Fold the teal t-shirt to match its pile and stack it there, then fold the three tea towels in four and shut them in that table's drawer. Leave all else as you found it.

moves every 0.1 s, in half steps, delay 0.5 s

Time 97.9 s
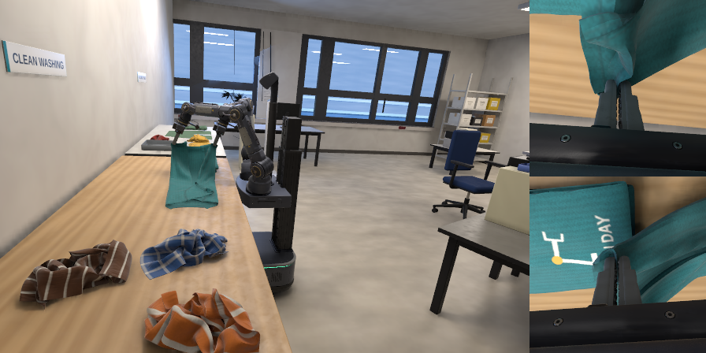C517 R429582706467594495520502402002e471521782 L369582695461592495520503402002e467529673

R489498564506500498500 L490496566510500505500
R490504563506500501500 L489504564509500504500
R492516562506500501500 L489516561507500503500
R490524563 L490528563507500503500
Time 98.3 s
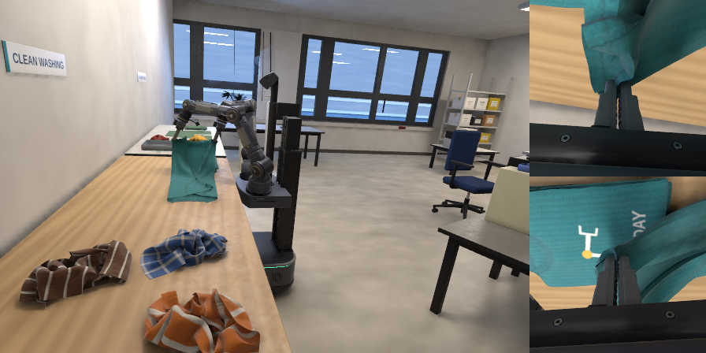C517 R427578721468595499520506402002e477523792 L366578710458591501520510402002e463531679

R491532560504500500500 L491534560508500505500
R491538560506500501500 L493540559508500505500
R491540556 L494542554507500503500
R491544556504500502500 L494546554507500503500
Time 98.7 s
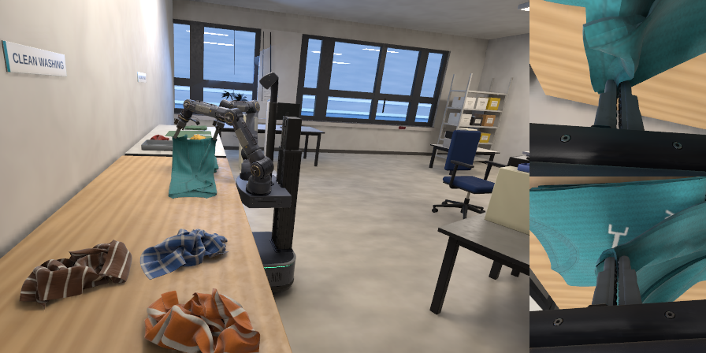C517 R424579736468595503520510402002e484526801 L363579725456589506519516403002e459536688

R493546552 L495544551507500503500
R494548546 L495546548
R493552540 L496550543
R491556534 L498552537
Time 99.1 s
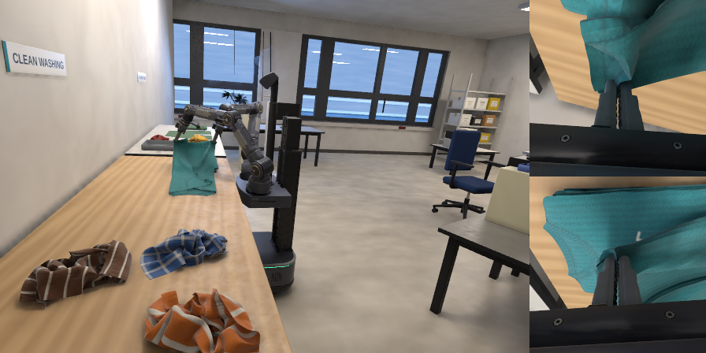C517 R421587749467594505520512403002e490528806 L361587738454588510519521404002e456540694

R493546523 L499542524
R496530517 L502528515
R500514507 L504514507
hold
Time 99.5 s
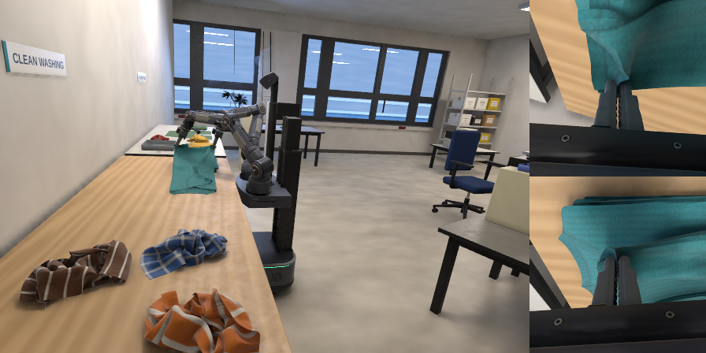C517 R419597759467594506520513403002e495530808 L359597748453587512519524405002e454545699

R502498499
hold
hold
hold
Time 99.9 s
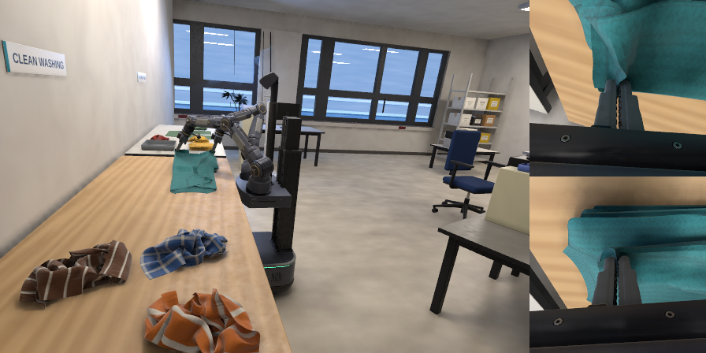C517 R418605763467594506520513403002e495530807 L359604752453587513519524405002e453547702

L501498497
R501496497 L502496496
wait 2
L502498499
hold
R502502499 L502502499
R499508503 L502508503497500499500
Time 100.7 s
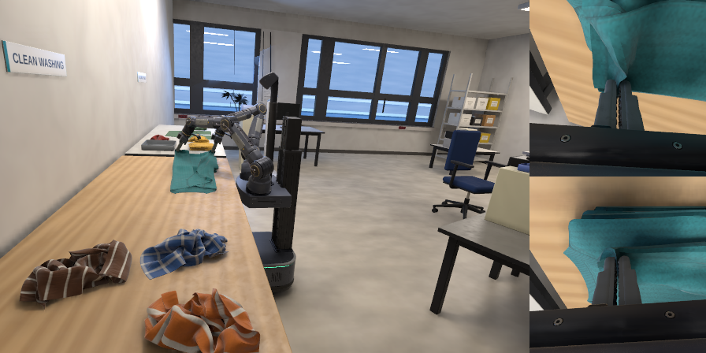C517 R418605763467594506520513403002e495530807 L359604752453587513519524405002e453547702

R497516507497500499500 L504514507494500499500
R498522511494500499500 L504520510492500498500
R498526511494500499500 L505524511492500498500
R498526511494500499500 L505528511492500498500
R496524509494500499500 L504524510493500500500
R497518507 L503518505493500500500
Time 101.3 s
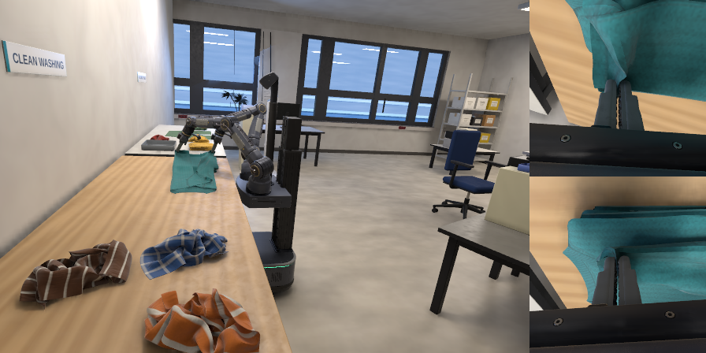C517 R417606763467594506520513403002e495530807 L359605752453587512519523405002e452548703

R499510503 L502510503
R501502502500500500500
R503500501
hold
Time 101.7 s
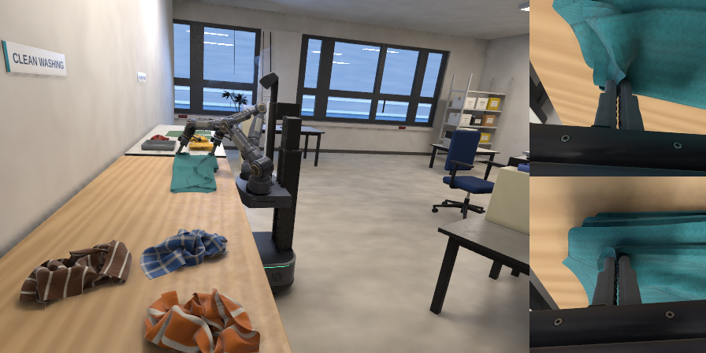C517 R416611765468595502520509402002e495529806 L359610754454589507519517403002e451552707

hold
R502498499
R502498499500500500514 L503498501500500500514
R501498502500500500508 L503498501500500500508
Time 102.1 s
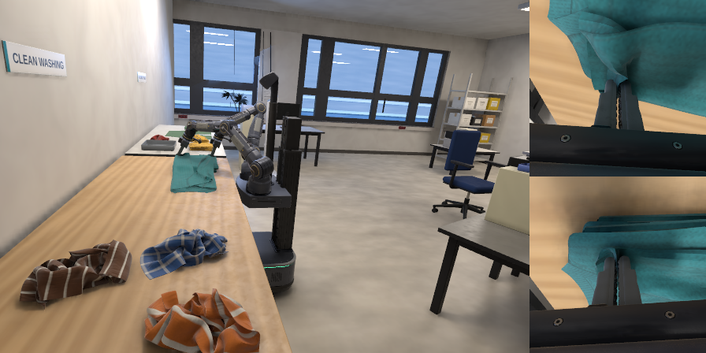C517 R416614766469595501520507402002e495529806 L359613755454589503519514403002e451554709

R500498504500500500518 L502496503500500500518
R500496504 L500496504
R500496504500500500516 L500496507500500500528
R500498504 L500496504
R500496504 L500494504
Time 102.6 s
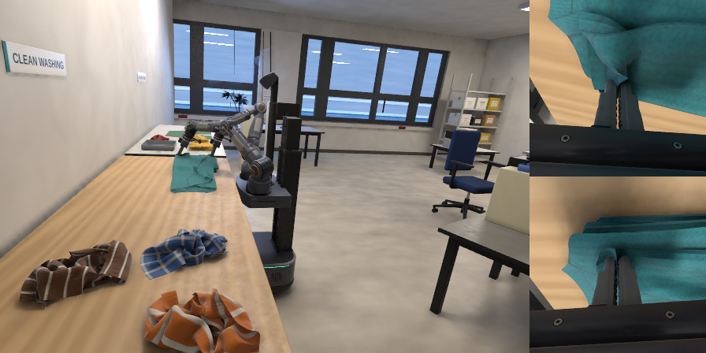C517 R416614766469595500520507402005e495529806 L360613756454589503519514403002e451554709

R503482501 L501480502
R503464498 L502462499
R503452493 L503450493
R504448491498502501500 L505444490499502498500
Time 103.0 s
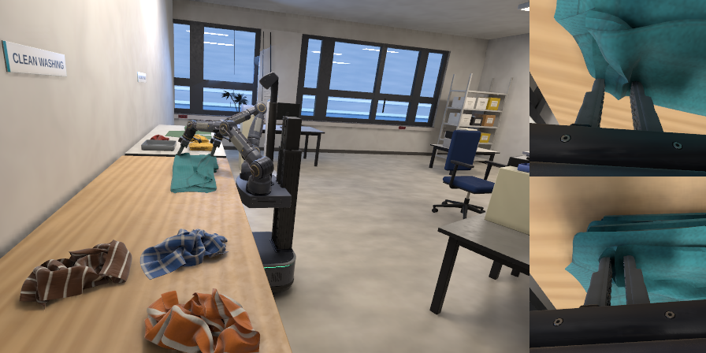C517 R415613768469595500520507402020e496529806 L359612757455589503519513403030e450555710

R506452484497504499500 L508448483495504496506
R510456475497504499505 L512452474494504494505
R515460464497504499500 L517458463492504495500
R520464457496506500507 L524460452492506495507
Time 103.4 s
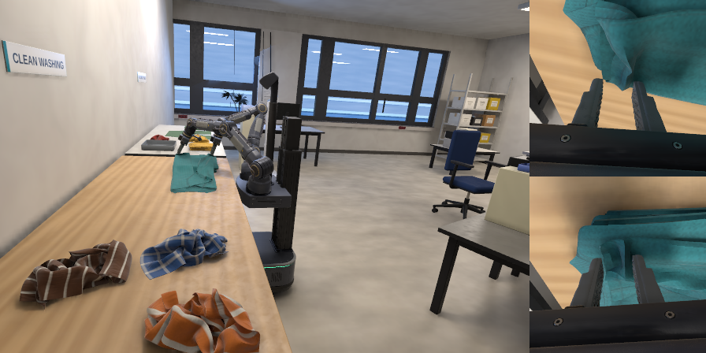C517 R415609768469595500520507402030e497530807 L359607757455589503520514403030e450556710

R522468446496506500500 L531464440492506495500
R526472436497506499500 L534468431492506495503
R530480424496504498500 L538476421492504495500
R534486416494504499503 L542480414492504495500
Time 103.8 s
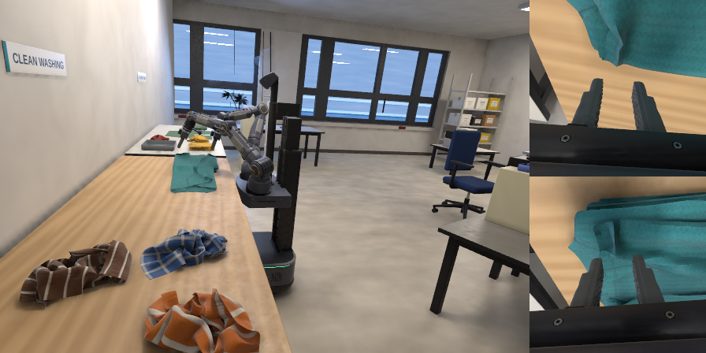C517 R417599764469595499518505402031e498531809 L361598753457590502517510402034e450555709

R530494431 L537488424495504496500
R524498452497502499500 L528494444495504496500
R513498475 L514500470
L507500488499500498504
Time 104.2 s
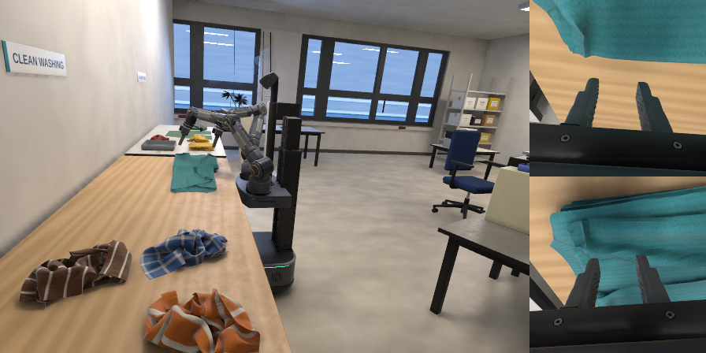C517 R421593753469595498513502401037e496530808 L367591741460592498513504401039e455545702

hold
R502500499
L502498499500500500497
hold
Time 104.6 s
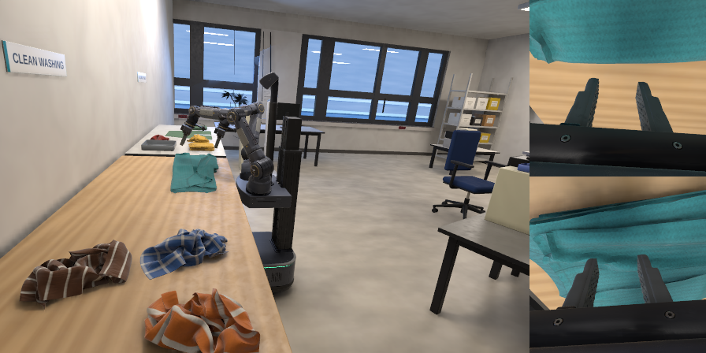C517 R427592740470595496511500401040e491528805 L373589727462593496511500401039e463534691

hold
hold
B499502498
B498510493
B495522485
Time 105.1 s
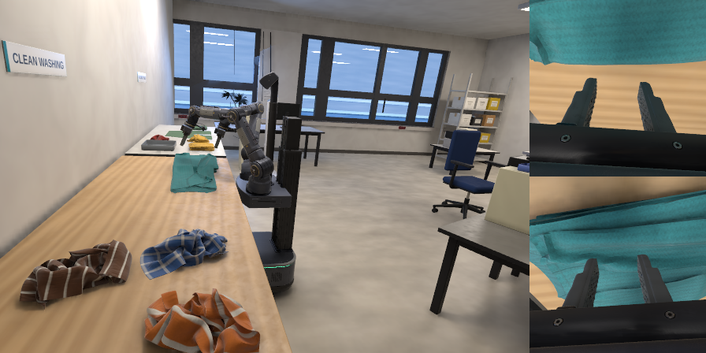C517 R427592740470595496511500401040e490528805 L373589727463593496511500401043e463534690

B492534475
B490544468
B489554460
B488561456
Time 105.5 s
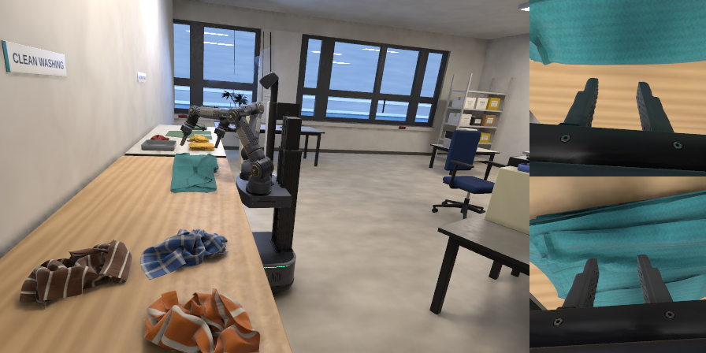C517 R427592740470595496511499401040e491528804 L374589727463593496510500401040e464534689

B487566452
R502498496 B486565453
B486565452
B487563454
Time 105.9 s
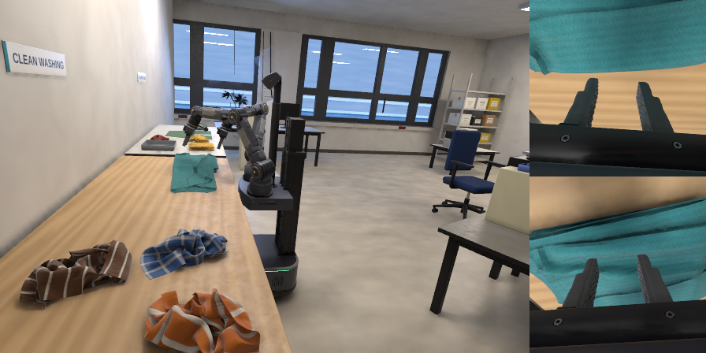C517 R434592733470595498505499400040e501528794 L379589724463593498504500400040e467534681

B489557459
B490550464
B492538472
B494526480
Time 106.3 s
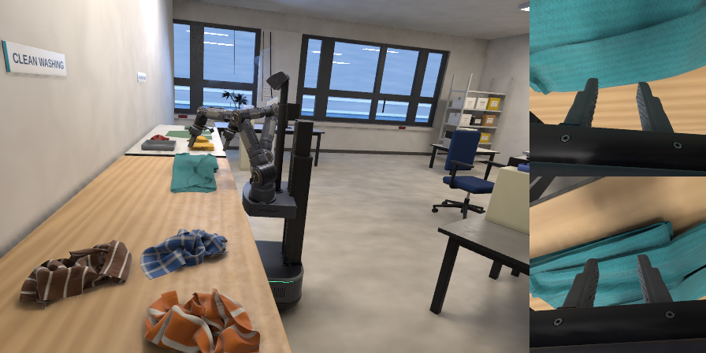C517 R446592718469595502492500400040e520528770 L391589716463593503491500400040e472534663

B496514490
hold
hold
hold
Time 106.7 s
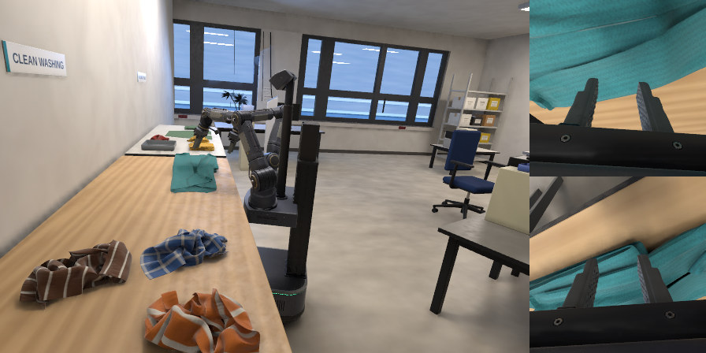C517 R455592703470595506480500402040e535528746 L400589707463593508479500402040e474534645

hold
R501498494500500500503 L500498493
R495500484501498502500 L494498475499498498500
R486500471501494502497 L486498452500494496503
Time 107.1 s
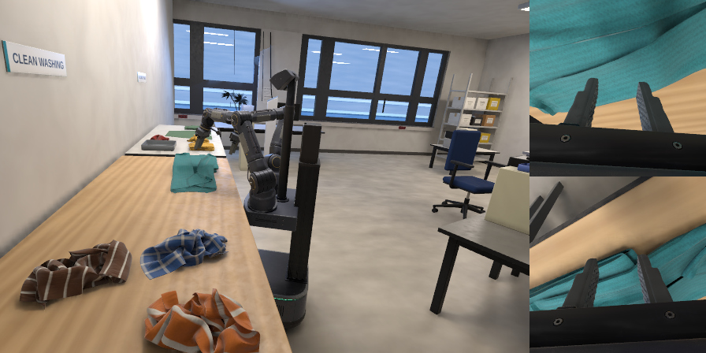C517 R457592699470595507476500403040e540528738 L403589705464593509476500403040e475534640

R476500456500490504500 L476500425500490493500
R472498442500488504493 L472500408500488493500
R472500435500488504500 L471500400500486493495
R474500433500488504491 L474500400499486491494
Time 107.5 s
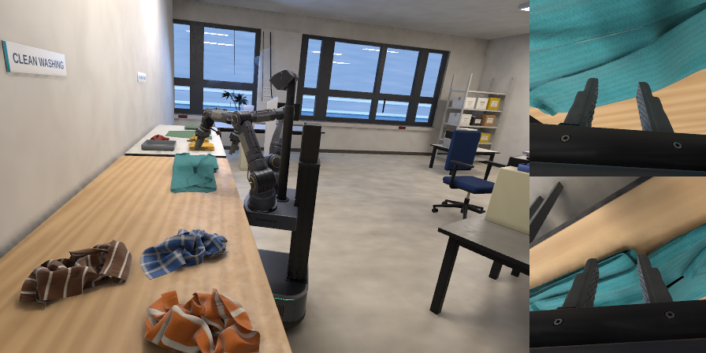C517 R457592699470595507476500403040e539528738 L403589705464593509476500403040e475534640

R473502432499486506500 L476502399499486491500
R476502432500486504500 L478506402499488491500
R478504431502488506500 L481506403499488491500
R482504431502488506497 L485508405499488491500
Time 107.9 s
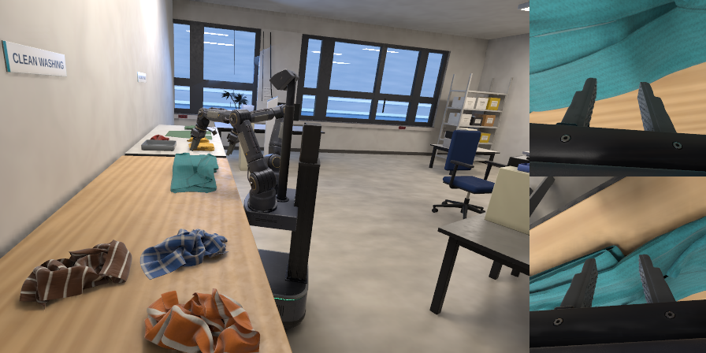C517 R453592691468595505482500402043e532526736 L398590692467594507482500402043e473531633

R484504430499488506500 L491510408499486491500
R484504427499486506500 L497510410499486491497
R483504425500486504500 L501510409499486491507
R485504424500488504500 L506508409499488491500
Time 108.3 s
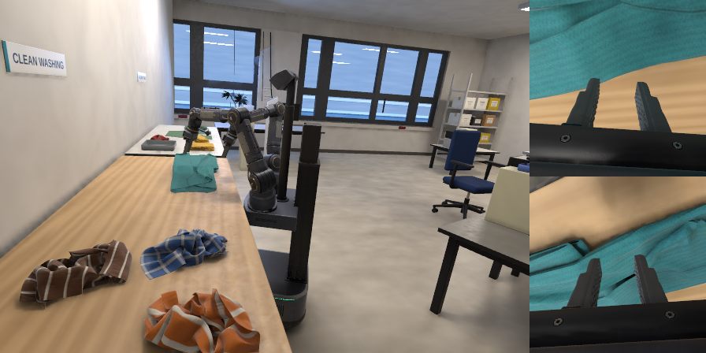C517 R447593677465594503492500400034e522523730 L393590671473596504491501400037e472529622

R489508427500490504500 L506514413501490494500
R490516425502490503503 L507522415501490497500
R493526422502490503500 L509528414502490499500
R493534419504490502497 L511532413503492498500
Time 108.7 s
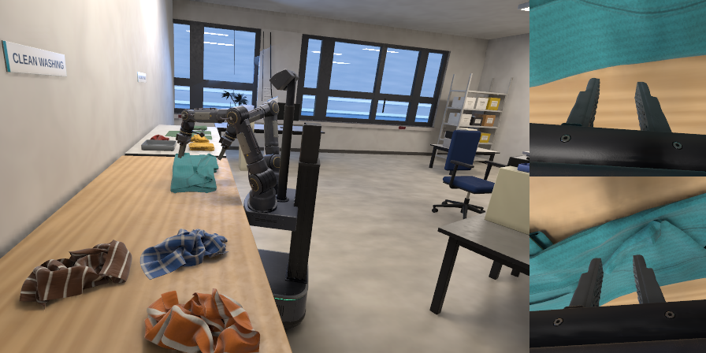C517 R443594663461592500500500400031e512522723 L391593652479598501501501400037e471527614

R495540418504492502500 L512540411503492498503
R495546418502492503500 L512546414503492498500
R497550414502490503500 L517552418503490498496
R498550416502490503500 L519552422504492500495
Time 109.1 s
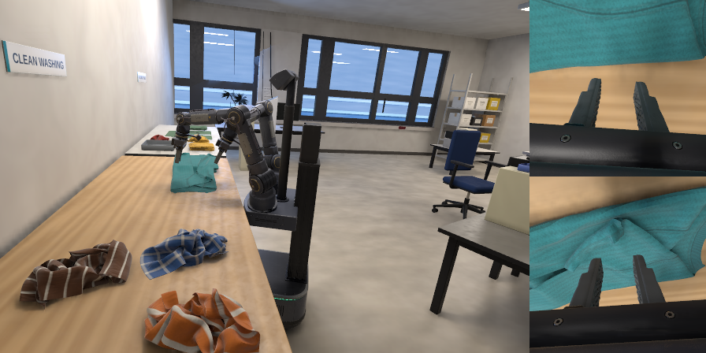C517 R440596647459591498508501400031e502522714 L391596634483599500509502400034e473526605

R498540430502494503500 L516542435503494501500
R500526455501496502500 L508526457502496499505
R502512480 L504512481
R501504494498498501500
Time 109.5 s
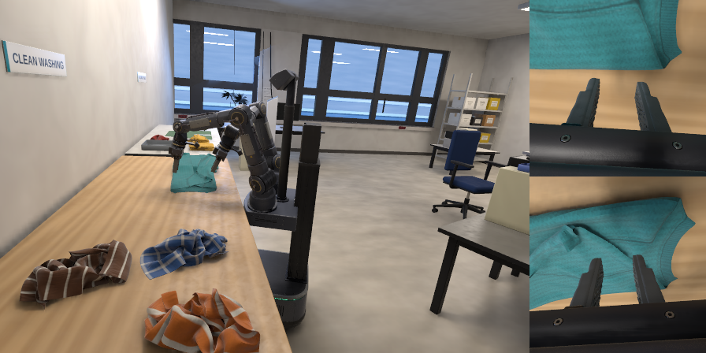C517 R439606628458590497515504401028e491525695 L394606613485599502515504401037e476525595

hold
hold
hold
hold
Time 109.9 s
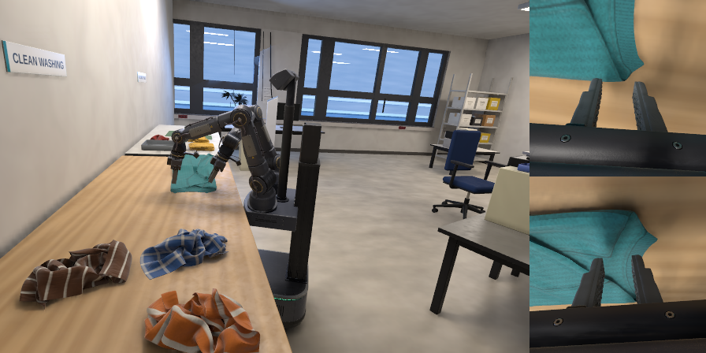C517 R438613615456590498519507402028e487529685 L396613602485599504519506402032e477525592

hold
hold
R505498504 L503498505
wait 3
R504526502 L502526503
R507548503 L503550508
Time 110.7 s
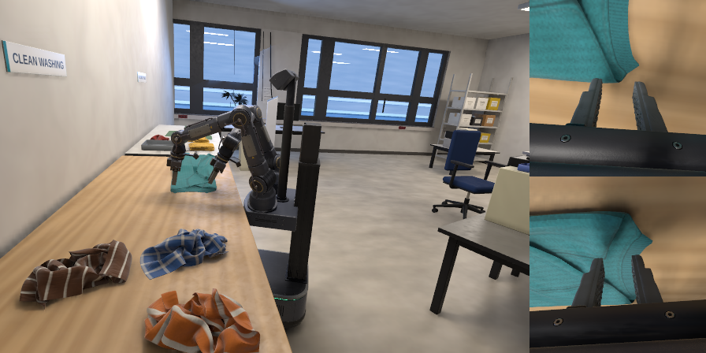C517 R438614614456590497520506402028e487529684 L396614601485599503519506402032e477526591

R507544503 L503548505
R506524501 L502524503
R504514500 L503512501
R503516501 L503514501
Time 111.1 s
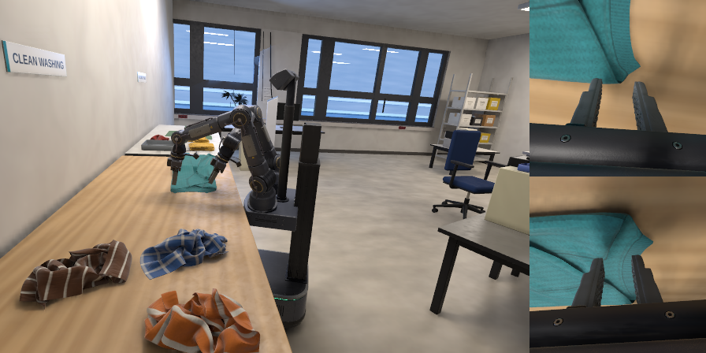C517 R439614615456590496520506402028e487529684 L396614602485599503519506402032e476526592

R501514502 L503512501
R501510502 L501506502
L501502502
hold
